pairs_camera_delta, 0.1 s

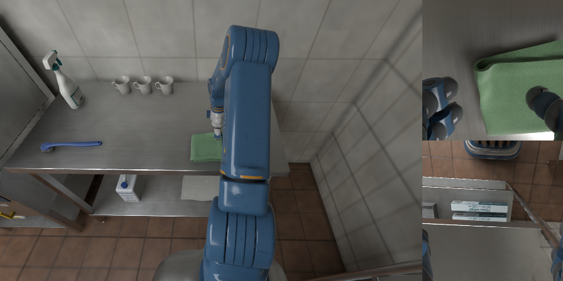R 399 384 375, 0 62 79, 2 -79 62, 115, tips 0 -72 116, 15 70 117, -15 70 117. L 27 -52 872, 0 62 79, -1 79 -62, 60, tips 0 42 116, 15 -40 117, -15 -40 118. Camera 1633, 0 -62 -79

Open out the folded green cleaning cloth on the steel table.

R: position x=+0 y=+0 z=+0 | L: position x=+2 y=+0 z=+11 grip=-15 thumb thumb_x=+0 thumb_y=-10 thumb_z=+0 index index_x=+0 index_y=+10 index_z=+0 middle middle_x=+0 middle_y=+10 middle_z=+0
